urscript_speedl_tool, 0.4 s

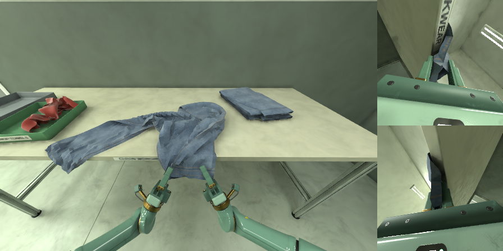R 58 442 297, -47 -62 63, 1 71 71, 9. L -71 440 292, 47 -63 62, -1 -71 -71, 33. Base. Head 0 37. Camera 1207, 0 60 80, 100 0 0

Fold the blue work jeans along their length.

speedl(in_tool([0.002, -0.024, 0.000, -0.42, 0.00, 0.22]), a=5) # right
rq_move(244) # right
speedl(in_tool([0.000, 0.026, 0.001, 0.42, 0.01, -0.22]), a=5) # left
rq_move(179) # left
set_base([0.000, 0.000, 0.000])
set_head([0.00, 0.00])
